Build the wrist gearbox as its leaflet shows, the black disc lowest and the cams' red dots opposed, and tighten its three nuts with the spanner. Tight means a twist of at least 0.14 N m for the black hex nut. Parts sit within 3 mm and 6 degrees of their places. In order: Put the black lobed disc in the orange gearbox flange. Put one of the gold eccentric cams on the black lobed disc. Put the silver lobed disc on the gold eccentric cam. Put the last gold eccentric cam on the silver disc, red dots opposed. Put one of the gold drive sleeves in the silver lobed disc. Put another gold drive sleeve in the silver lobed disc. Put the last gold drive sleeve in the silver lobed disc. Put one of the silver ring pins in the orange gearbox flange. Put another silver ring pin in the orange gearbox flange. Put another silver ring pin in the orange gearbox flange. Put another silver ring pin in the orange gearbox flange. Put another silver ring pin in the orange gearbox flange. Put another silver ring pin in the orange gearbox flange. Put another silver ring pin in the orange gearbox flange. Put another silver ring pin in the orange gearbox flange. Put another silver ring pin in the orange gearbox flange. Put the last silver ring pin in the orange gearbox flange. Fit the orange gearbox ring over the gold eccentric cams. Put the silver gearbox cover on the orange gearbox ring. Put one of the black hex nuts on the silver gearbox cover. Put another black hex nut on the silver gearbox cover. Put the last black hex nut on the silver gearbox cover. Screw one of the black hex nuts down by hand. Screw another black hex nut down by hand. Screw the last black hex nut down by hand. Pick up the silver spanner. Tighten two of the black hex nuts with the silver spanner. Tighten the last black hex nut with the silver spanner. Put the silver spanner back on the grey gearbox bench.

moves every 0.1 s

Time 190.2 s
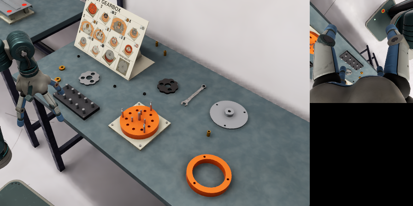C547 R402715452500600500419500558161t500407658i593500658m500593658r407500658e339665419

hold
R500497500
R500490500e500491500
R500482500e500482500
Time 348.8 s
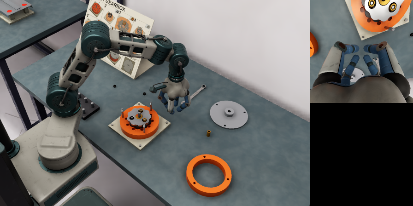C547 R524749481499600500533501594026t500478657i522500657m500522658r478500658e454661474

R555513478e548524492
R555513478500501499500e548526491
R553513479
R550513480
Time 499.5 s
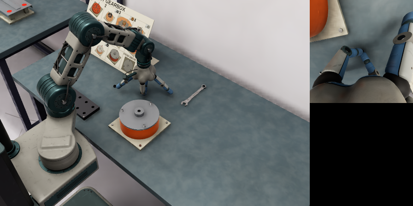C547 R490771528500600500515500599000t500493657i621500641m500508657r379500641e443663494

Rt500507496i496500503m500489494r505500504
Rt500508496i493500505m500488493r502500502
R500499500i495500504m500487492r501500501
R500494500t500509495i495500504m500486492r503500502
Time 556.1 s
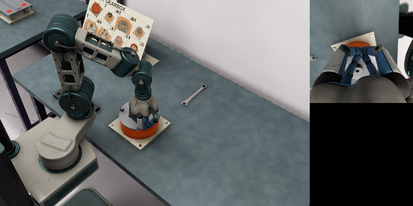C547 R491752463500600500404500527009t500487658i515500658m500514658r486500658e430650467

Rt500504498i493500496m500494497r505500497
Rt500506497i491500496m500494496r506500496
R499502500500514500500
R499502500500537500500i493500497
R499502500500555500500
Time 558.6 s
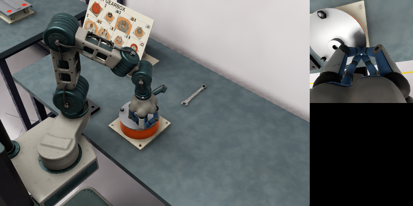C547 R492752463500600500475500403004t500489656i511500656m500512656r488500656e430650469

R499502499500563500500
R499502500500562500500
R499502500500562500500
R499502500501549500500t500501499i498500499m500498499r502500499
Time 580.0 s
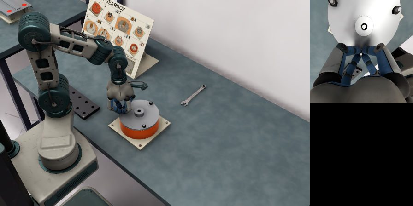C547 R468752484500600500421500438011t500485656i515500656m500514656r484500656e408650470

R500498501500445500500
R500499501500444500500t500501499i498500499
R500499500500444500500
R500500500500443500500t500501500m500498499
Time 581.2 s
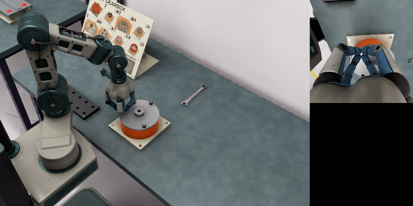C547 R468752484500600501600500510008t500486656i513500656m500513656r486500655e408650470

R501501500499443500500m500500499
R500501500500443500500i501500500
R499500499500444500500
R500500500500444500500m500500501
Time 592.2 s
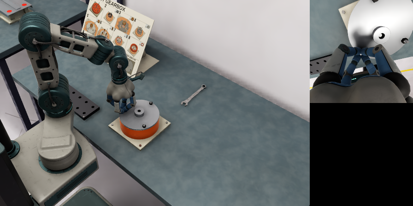C547 R469752484500600500464500407004t500488656i510500655m500511656r486500657e408650470

R498503500500562500500i495499497m502496498r503499499
R499503500500558500500t500502499i496499498m502497498r502499499
R499503501500537500500t500501500i499500500m501499500r501500500
R499502501500515501500t500499500i501500500m500501500r499500500
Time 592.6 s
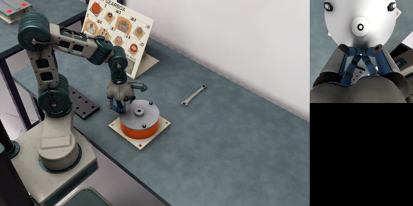C547 R469752483500600500415501448005t500488656i510500655m500512657r486500657e408650470

Rt500496500i503500500m500503500r497500500
R499503501500501500500t500497500r497500500
Ri502500500
hold
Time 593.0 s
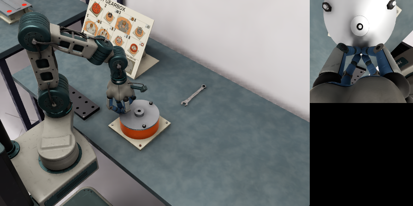C547 R468753484500600500414500449011t500485656i513500655m500515656r484500656e408650470

Ri501500500r497500501
hold
Ri501500500m500501500r496500501
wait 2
R500499500500476500500m500501501
R500497500500451500500r496500502
R500498500500440500500i499500500r499500501
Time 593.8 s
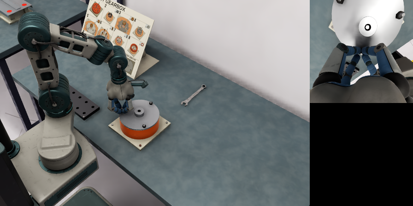C547 R468752484500600500436500423012t500485656i514500655m500516657r481500657e408650470

R500499500500439500500t500499501i502500501m500502500r501500500
R500500500500439500500t500498501i503500502m500502500
R500500500500439500500t500497501i504500502
R500500500500439500500
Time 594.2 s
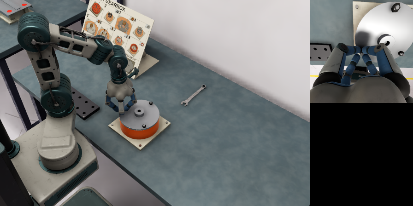C547 R468752484500600500520500402016t500483657i516500657m500518657r481500657e408650469

R500500500500439500500
R500500500500439500500
R500500500500439500500
R501500500500439500500i501500500e501499503
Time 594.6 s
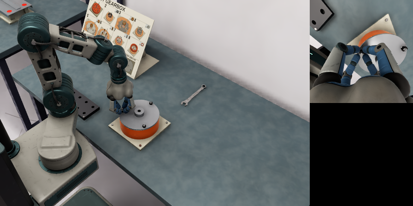C547 R468752484500600500589500455017t500482657i518500657m500518657r481500657e408650469

R500500500500440500500
R499500499500440500500
R501500499500439500500
R501501500500439500500
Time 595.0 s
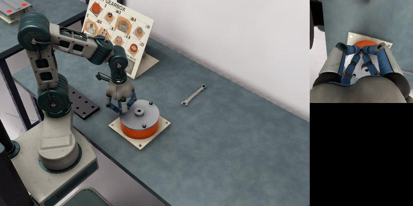C547 R468752484500600501591500541017t500482657i518500657m500518657r481500657e408650470

R499500500500439499500
R500500500500439499500
R500500500499439500500
R500500500499439500500
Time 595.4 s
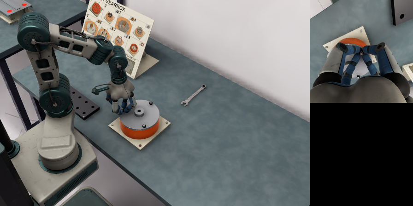C547 R468752484500600500525500597017t500482657i518500657m500518657r481500657e408650470

R500500500500439500500
R500500500500439500500
R500500500500440500500
R500500500500440500500
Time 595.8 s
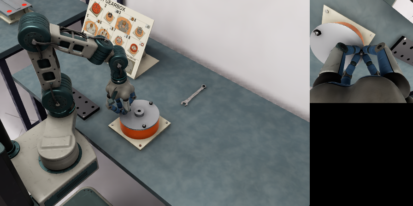C547 R468752484500600500441500580017t500482657i518500657m500518657r481500657e408650469

R500500500500439500500
R500500500500439499500e499500502
R500500500500443499500
R499501500500464500500
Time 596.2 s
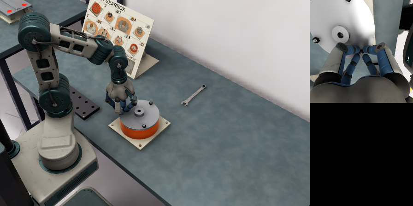C547 R468752484500600500400500506018t500482657i518500657m500518657r481500657e408650470

R501503500500486500500t500504500i496500500m500496500r505500500
hold
R499502499t500504500i496500500
Rt500504500i496500500m500496500r505500500
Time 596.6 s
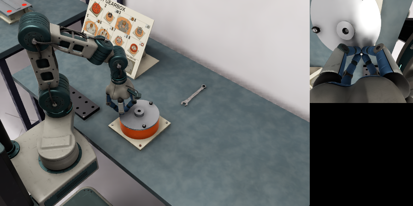C547 R468752484500600500400500493011t500485657i515500657m500515657r485500657e408650470

Rt500502500i498500500m500496500r499500500
Rm500499499r502500499
Rt500503498i494500497m500495497r507500497
Rt500504497i493500496m500493496r509500496
R500502500500505500500
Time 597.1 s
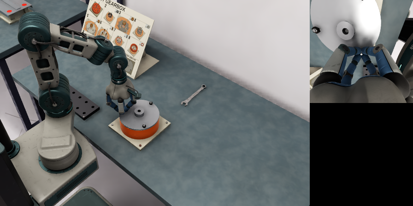C547 R468752484500600500400500494007t500487657i513500657m500513657r487500657e408650470

R500502500500526500500r507500496
R500502500500548500500t500503499
R500502500500559501500
R500502500500562501500
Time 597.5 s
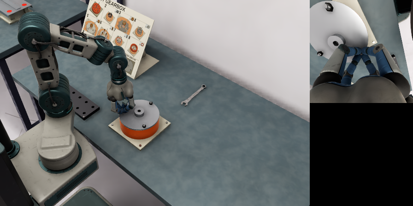C547 R468752484500600500412500548006t500488656i513500657m500513657r487500657e408650470

R500502500500562501500
R500502500500562500500
R500502500500562500500
R500502500500562501500
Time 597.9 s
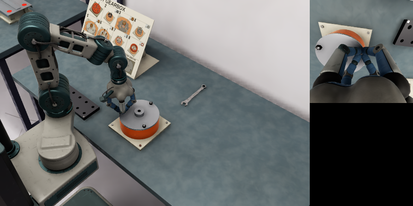C547 R468752484501600500493500600006t500488656i513500656m500512657r488500656e408650470

R500502500500562501500
R500502500500562501500i495500498r505500498
R499502500500562500500
R500502500500563500500
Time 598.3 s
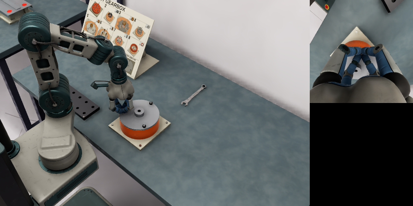C547 R468752484500600500574500568005t500488656i512500656m500512656r488500656e408650470

R500502500500563500500
R500502500500562501500
R500502500500562501500
R500502500500562500500
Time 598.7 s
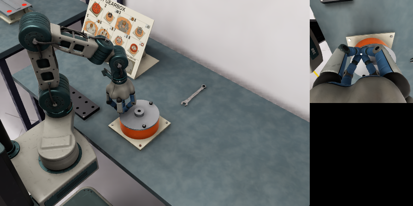C547 R468752484500600500599500484005t500488656i512500656m500511656r488500656e409650470

R499502500500562500500
R499502500500562500500
R500502500500562500500
R500502500500562500500
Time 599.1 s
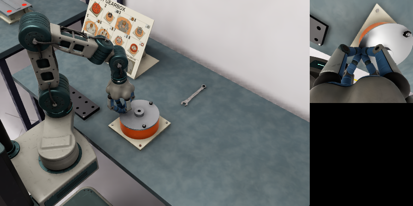C547 R468752484500600500550500413005t500488656i512500656m500511656r488500656e408650470

R499502500500562500500
R500502500500562500500
R500502500500562500500
R500502500500562500500
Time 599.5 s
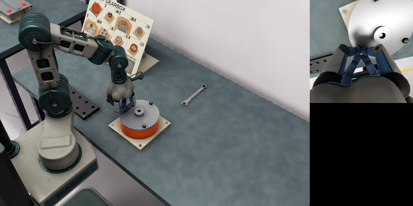C547 R468752484500600500464500407005t500488656i512500656m500511656r488500656e409650470

R500502500500563500500
R500502500500559500500t500502499i497500499m500497498r503500499
R500502500500537500500t500501500i499500500m500499500r501500500
R500502500500515500500t500499500i501500500m500501500r499500500
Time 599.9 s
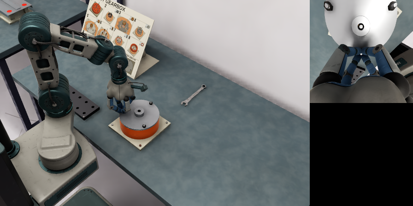C547 R468752484500600500415500447005t500488656i512500656m500512656r488500656e408650470

Rt500496500i503500500m500503500r497500500
Ri504500500m500503500r497500500
Ri503500500
Rm500502500r498500500
R500501500
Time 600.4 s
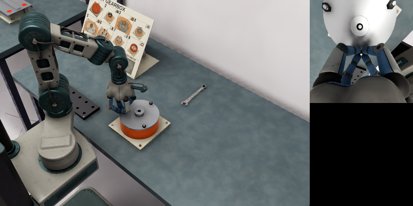C547 R468753484500600500414500449012t500485656i515500656m500515656r485500656e409650470

hold
hold
R500499500500475500500
R500497500500450500500r499500500
R500497500500440500500t500499500r499500500
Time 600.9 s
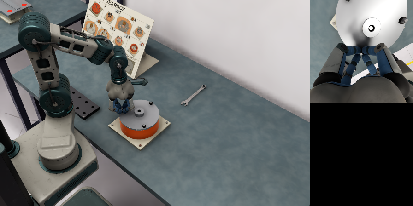C547 R468752484500600500445500416013t500484656i515500656m500516656r484500656e408650470

R500499500500440500500t500498501i502500501m500502501r498500501
R500500500500439500500t500498501
R500500500500439500500i502500501m500502501
R500500499500439500500i502500501
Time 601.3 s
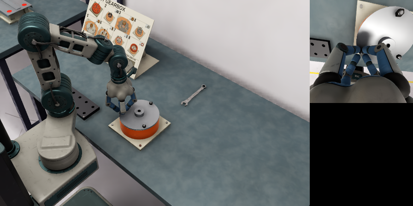C547 R468752484500600500531500405016t500482657i517500657m500517657r483500657e408650469

R500500500500439500500t500499500
R500500500500439500500r499500500
R500500500500439500500e500499503
R500500500500439500500
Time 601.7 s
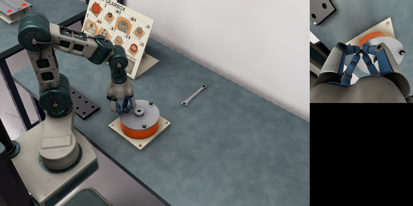C547 R468752484500600500594500465017t500482657i518500658m500518657r482500657e408650470

R499500499500439500500
R502500500500440500500
R501501500500440500500
R499500500500439500500
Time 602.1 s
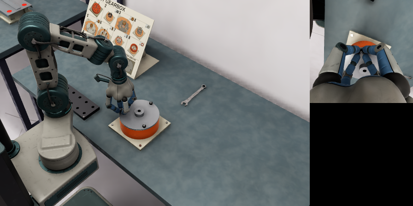C547 R468752484500600501586500550017t500482657i518500658m500518657r482500657e408650470

R500500500500439500500
R501500500499439500500
R500500500499439500500
R499500500500439500500
